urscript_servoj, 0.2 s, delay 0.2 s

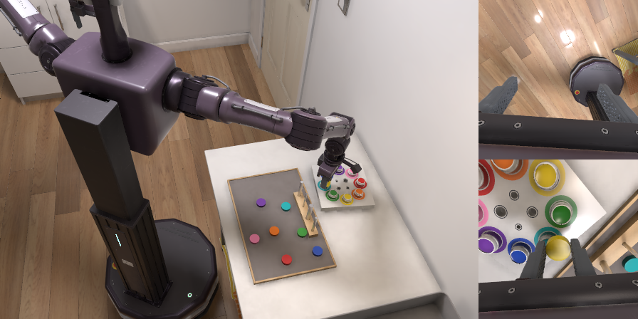R joints 50 95 -86 86 -54 6 5, 287 -602 74, 0 0 -100, -98 22 0, 33. L joints -20 124 16 103 -75 29 118, 436 421 343, 0 0 -100, 0 -100 0, 110. Torso joints 817. Base. Camera -688 -643 1302, 59 23 -77, 38 -92 2
servoj([0.8641, 1.6660, -1.5076, 1.4963, -0.9362, 0.1044, 0.0847]) # right
rq_move(178) # right
servoj([-0.3511, 2.1637, 0.2826, 1.7964, -1.3051, 0.5080, 2.0556]) # left
rq_move(0) # left
set_torso([0.817])
set_base([0.000, 0.000, 0.0000])

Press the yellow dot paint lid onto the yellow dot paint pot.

servoj([0.8236, 1.5970, -1.4899, 1.1778, -0.9466, 0.2551, -0.2165]) # right
rq_move(200) # right
servoj([-0.3537, 2.1652, 0.2833, 1.7945, -1.3040, 0.5087, 2.0554]) # left
